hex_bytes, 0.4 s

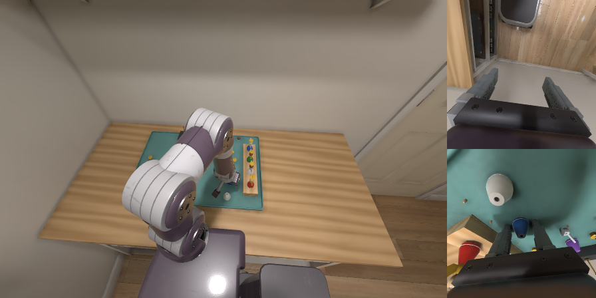R 32 765 411, 13 94 31, -93 1 37, 45. L -468 513 -131, 0 100 0, -7 0 -100, 94. Base. Head -86 52. Camera 1588, 0 79 61, 100 0 0

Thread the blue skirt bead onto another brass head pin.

800800800800800800967800800800800800800000800800800800800
